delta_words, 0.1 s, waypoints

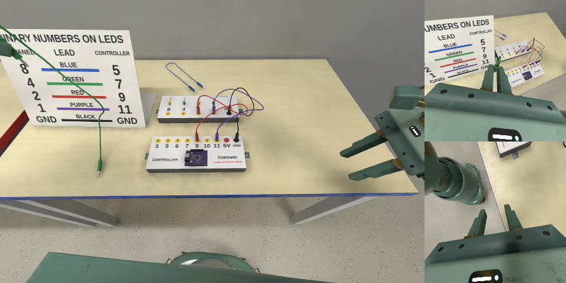R 282 304 151, -35 94 3, 9 0 100, 40. L -346 138 277, 37 67 65, 87 0 -50, 9. Base. Head 5 56. Camera 487, 0 83 56, 100 0 0

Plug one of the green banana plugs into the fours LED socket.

R away 1 L right 7 down 31 away 45 cw 1 close 9 B500499500 E502500
